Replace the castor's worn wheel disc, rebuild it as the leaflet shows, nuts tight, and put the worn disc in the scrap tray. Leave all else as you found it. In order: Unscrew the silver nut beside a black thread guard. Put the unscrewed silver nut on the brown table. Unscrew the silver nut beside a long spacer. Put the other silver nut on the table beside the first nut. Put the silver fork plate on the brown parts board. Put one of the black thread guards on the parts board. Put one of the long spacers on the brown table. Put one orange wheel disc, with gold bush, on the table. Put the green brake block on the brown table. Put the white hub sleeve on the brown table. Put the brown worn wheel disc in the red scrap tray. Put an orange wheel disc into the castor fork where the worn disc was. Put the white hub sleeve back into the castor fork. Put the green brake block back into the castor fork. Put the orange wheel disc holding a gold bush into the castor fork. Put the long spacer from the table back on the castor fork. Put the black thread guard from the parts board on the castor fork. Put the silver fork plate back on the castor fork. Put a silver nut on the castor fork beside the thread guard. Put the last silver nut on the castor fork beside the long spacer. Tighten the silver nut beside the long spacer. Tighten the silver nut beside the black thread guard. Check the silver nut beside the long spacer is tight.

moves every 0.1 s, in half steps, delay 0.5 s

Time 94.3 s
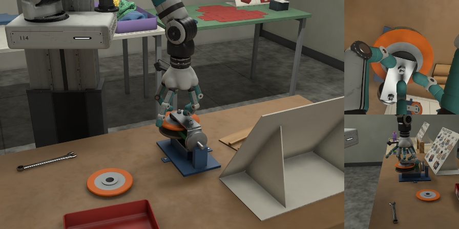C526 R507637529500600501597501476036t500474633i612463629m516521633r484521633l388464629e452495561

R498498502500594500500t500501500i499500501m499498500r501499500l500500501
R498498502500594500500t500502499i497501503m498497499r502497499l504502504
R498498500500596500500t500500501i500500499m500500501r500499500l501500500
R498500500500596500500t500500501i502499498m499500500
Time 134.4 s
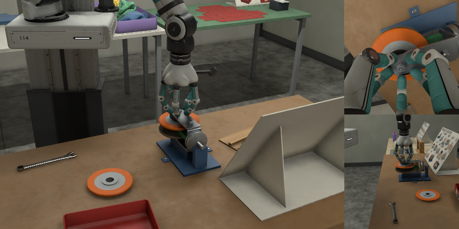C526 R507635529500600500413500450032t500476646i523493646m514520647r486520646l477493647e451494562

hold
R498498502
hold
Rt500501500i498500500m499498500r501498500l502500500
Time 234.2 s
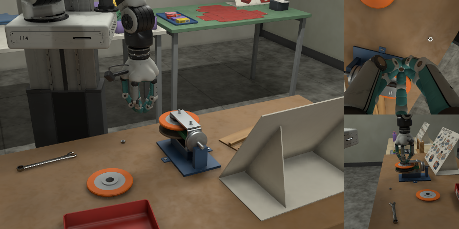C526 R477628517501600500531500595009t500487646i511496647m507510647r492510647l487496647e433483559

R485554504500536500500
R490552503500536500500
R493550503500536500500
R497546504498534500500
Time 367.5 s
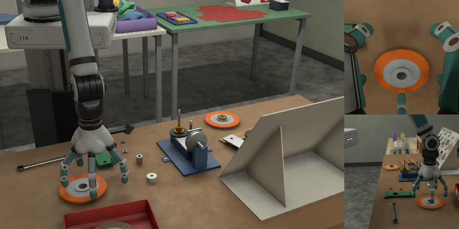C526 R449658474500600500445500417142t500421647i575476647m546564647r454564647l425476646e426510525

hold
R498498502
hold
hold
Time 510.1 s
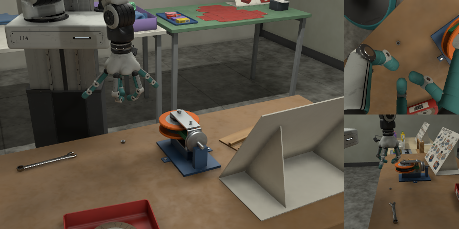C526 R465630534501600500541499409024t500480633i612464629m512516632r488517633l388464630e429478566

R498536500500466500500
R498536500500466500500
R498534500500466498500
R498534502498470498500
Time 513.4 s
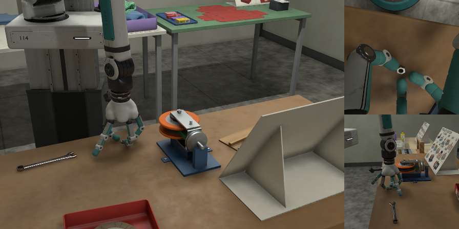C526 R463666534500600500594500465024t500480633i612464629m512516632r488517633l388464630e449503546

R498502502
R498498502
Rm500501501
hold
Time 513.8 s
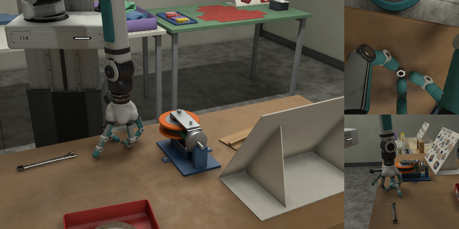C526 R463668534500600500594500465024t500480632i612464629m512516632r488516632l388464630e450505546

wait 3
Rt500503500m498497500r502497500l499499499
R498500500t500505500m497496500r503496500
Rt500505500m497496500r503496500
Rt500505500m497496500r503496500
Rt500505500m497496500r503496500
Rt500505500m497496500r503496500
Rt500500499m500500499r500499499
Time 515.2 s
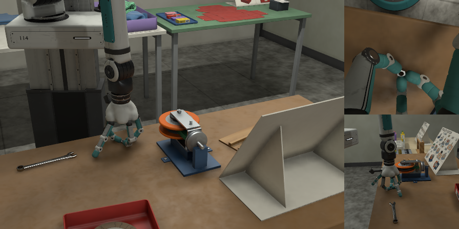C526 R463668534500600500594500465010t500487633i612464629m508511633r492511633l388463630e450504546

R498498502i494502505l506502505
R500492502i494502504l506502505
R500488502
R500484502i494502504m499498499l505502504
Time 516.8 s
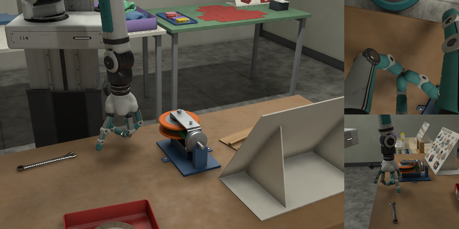C526 R463661534500600500594500465009t500488632i594470643m508510632r492511632l401468641e446499549

R498480502l503501501
R498472502
R498462502
R498452500
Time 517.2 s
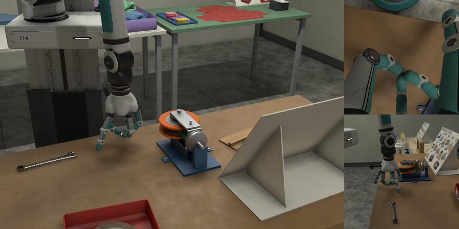C526 R463660534500600500594500465009t500488632i593470643m507510632r492510633l404469641e446498549

R498444502
R498438502
R498434500
R498432502
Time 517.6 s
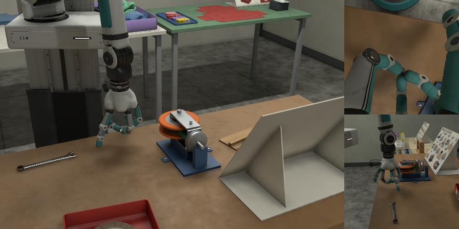C526 R463656534500600500594500465009t500488632i594470642m507510632r492510633l407470643e443493552

R501432504
R510436499498502498500
R525446491
R541462484498502498500
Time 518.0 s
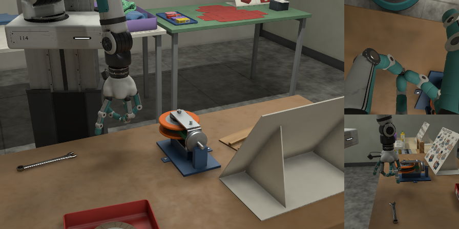C526 R463644534500600500594500465009t500488632i594470642m507510632r492510633l407470643e435484559

R553478479497504495500
R558492476497506493500
R558498476497506493500
R556500474495506493500
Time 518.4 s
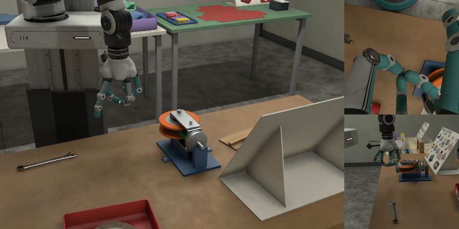C526 R464630534501600499593498465009t500488632i594470642m507510632r492510633l407470643e427477567

R556498474493506491500
R558498476493506491500
R560498476495506491500
R560498476495506491500
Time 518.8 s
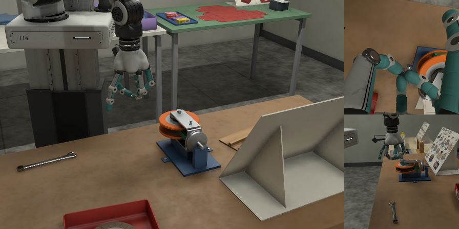C526 R476626529504600497592495462009t500488632i594470642m507510632r492510633l407470643e430479566

R558498474495506493500
R558496476495506493500t500502499i500500501m498498498r502497497
R560498478495504493500
R558502478495504493500
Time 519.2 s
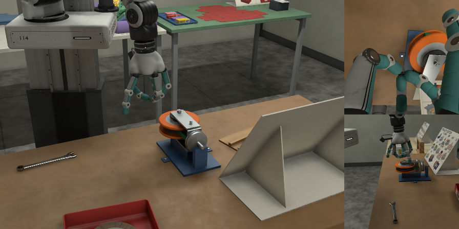C526 R489626523509599492590488458009t500488632i594470642m507510632r492510633l407470643e436482564

R552506477495504493500
R541514482497504493500
R530524488497502495500
R519530493
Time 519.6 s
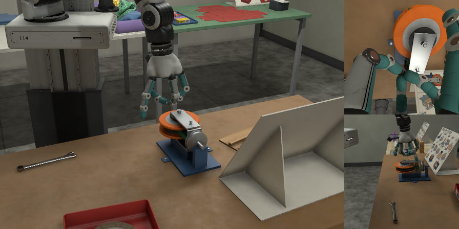C526 R503626518514598489587483454009t500488632i594469643m507510632r492510632l407470643e441486562

R510528497
R502520500
R498512502
R498506502
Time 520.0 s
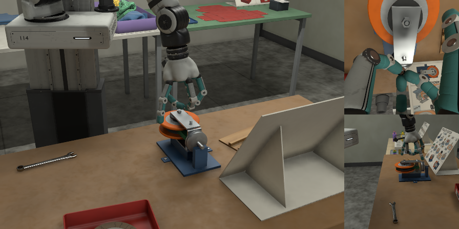C526 R514629513517598486585478452009t500487632i594470643m507510632r492510632l407470643e447492560

hold
hold
hold
R496496501502502500500
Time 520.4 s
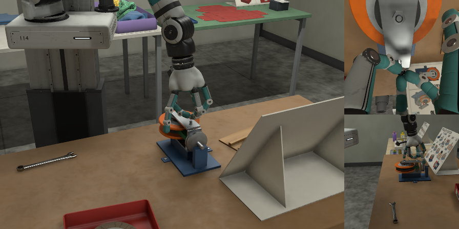C526 R516634512517597485585477453009t500487632i594470643m507510632r492510632l407470643e450495558

R496498499504500501500
R496498499508500501500
R498496500508500503500
R498496500506500503500
hold
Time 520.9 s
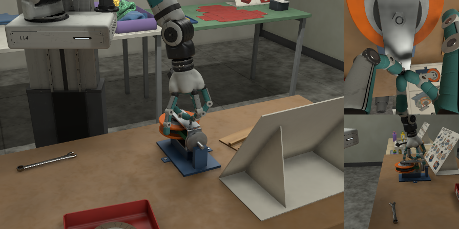C526 R516635512517597485585478453009t500487632i594470643m507510632r492510632l407470643e450496558

hold
hold
Rt500503498i500500499m498499498r502498498
R496500501
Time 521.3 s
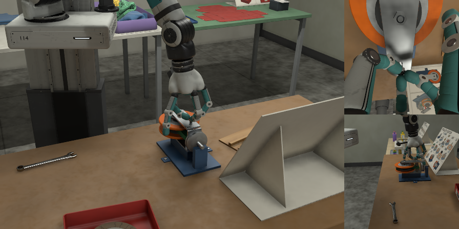C526 R516635512516598490585481451009t500487632i594470643m507510632r492510632l407470643e450497556

hold
hold
R498500502
hold
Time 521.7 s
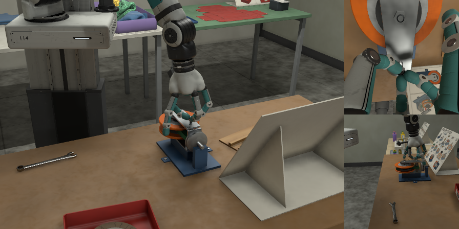C526 R516635511515598491585482451009t500487632i593470643m507510632r492510632l407470643e450497556

R498500502
R498500502
R500502502
R498498502
hold
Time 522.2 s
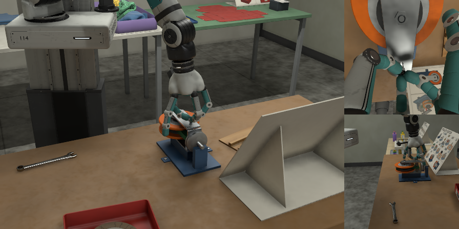C526 R515635511515598491585482451009t500488632i594470642m507510632r492510632l407470643e450497556

hold
hold
hold
hold
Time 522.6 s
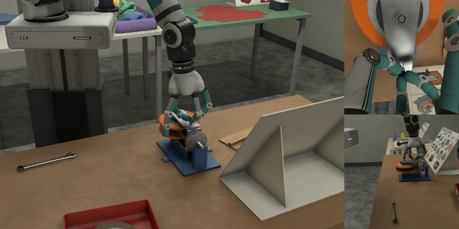C526 R516636511515598491585482451009t500488632i594470642m507510632r492511632l407470643e451497556

R500498502
hold
R499498504
Ri500500501m499498499
hold
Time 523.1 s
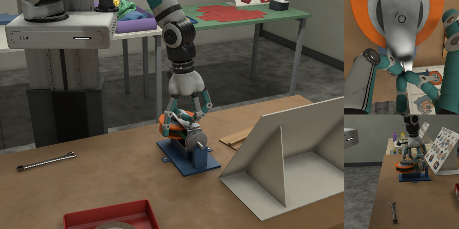C526 R515636511515598491585482451009t500488632i594470642m507510632r492511632l407470643e450497556

R500498502
hold
hold
R497498504
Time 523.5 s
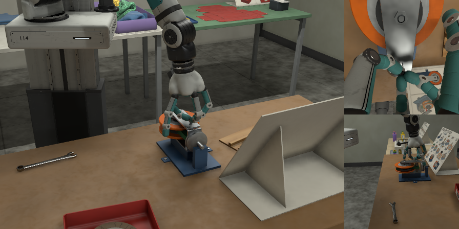C526 R516636512515598491585482451009t500488632i594470642m507510632r492511632l407470643e451497556

R495498505
hold
R495496503
hold
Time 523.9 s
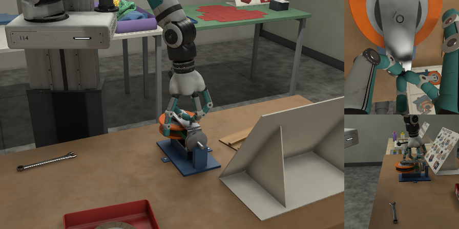C526 R516636512515598490585482451009t500488632i594470643m507510632r492511632l407470643e451497556

hold
hold
hold
R498500502
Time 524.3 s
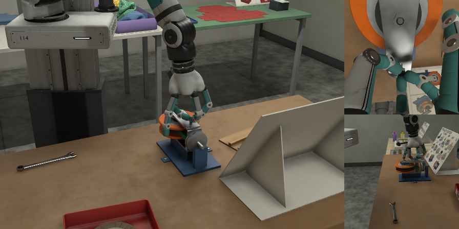C526 R516636512515598490585482451009t500488632i594470643m507510632r492511632l407470643e450497556

hold
R498500502
R498500502
hold
R498500502
Ri500500499m499498499r503497497
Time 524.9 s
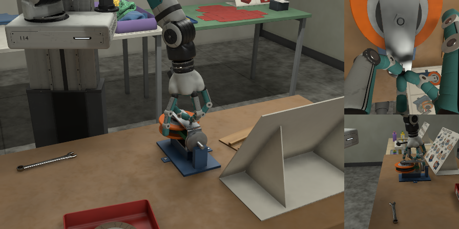C526 R515636512515598491585482451009t500488632i594470643m507510632r492511632l407470643e451497556

hold
R498498502
R498500502
hold
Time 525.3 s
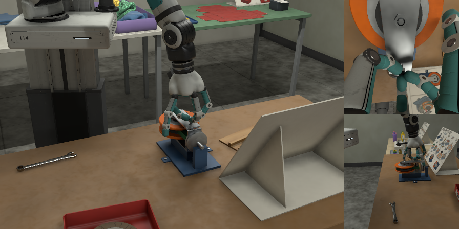C526 R515636512515598491585482451009t500488632i594470643m507510632r492511632l407470643e451497556

hold
R498498502
hold
hold
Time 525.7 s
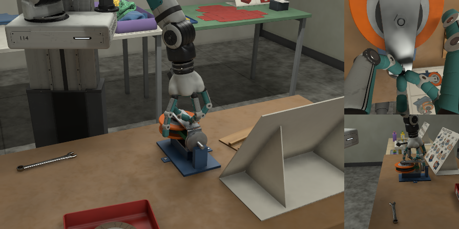C526 R515636512515598491585482451009t500488632i594470642m507510632r492511632l407470643e451497556

R498500502
R498502502
hold
R498498502
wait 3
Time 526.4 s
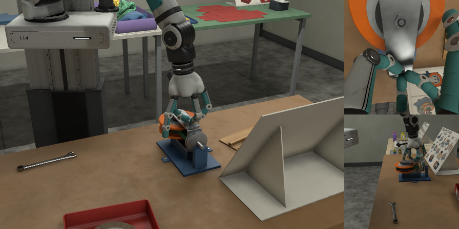C526 R515637512515598491585482451009t500488632i594470642m508510632r493511632l407470643e451498556

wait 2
R500498502503502505500
R500498502507506511500
R500498502508510513500
R500498502508510513500
R500498502510512514500
R500500502508518511500
R498500502505528507500
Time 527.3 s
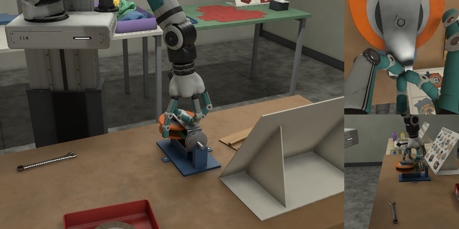C526 R515637512512599493585486449009t500488632i594470642m508510632r493511632l407470643e452499555

R498498502502540502500
R498498502500562500500
R498498502500580500500
R498500502500586500500
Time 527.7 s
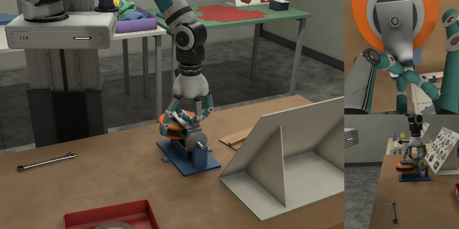C526 R515637512501600499580498440009t500488632i594470642m508510632r493511632l407470643e454502554

R498500502500588498500
R498500502500588498500
R497500504500586500500i500500501m498500499r502497498
R497500504500570500500
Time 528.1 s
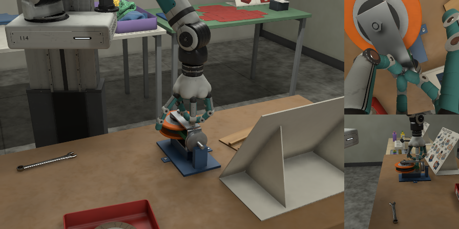C526 R515637512500600500547500412009t500488632i594470642m508510632r493511632l407470643e455503554

R497500504500550500500
R497500504500528500500
hold
hold
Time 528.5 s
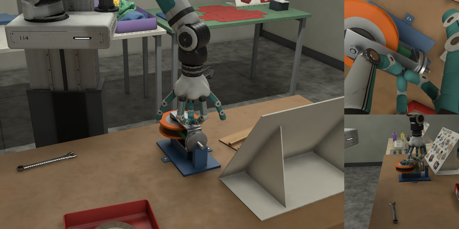C526 R515637512500600500484500401009t500488632i594469642m508510632r493511632l407470643e455503554

Rt500502499r501497499
Rt500501500m499500500r500499500
Rt500499500m500501500r500501500
Rm501501500
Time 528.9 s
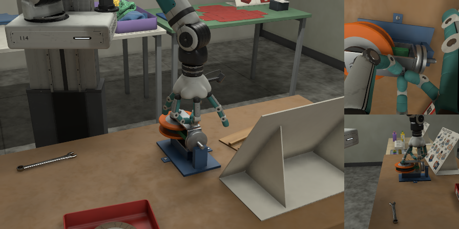C526 R515637512500600500461500408009t500488632i594470643m508510632r493511632l407470643e455503554

Rt500498500r499501500
Rt500498500m501501500r499501500
R498498502t500497500m502503500r497503500
Rt500494500i506498496m504506500r496505500l493498496
Ri512496492l487496492
Ri512496491m502503501r498502501l486496491
R498496502i511496491
R498494502t500499500i508497493l493498495
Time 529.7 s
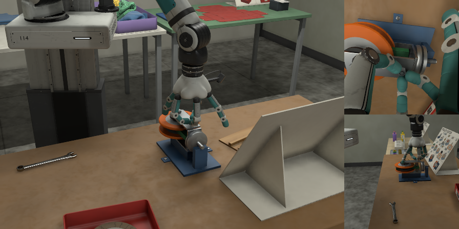C526 R515637512500600500461500408014t500485632i594470643m509512632r492513632l407470643e455503554

R498488502i506498495l494498495
R500480502
R500474502
R497470504i501500499
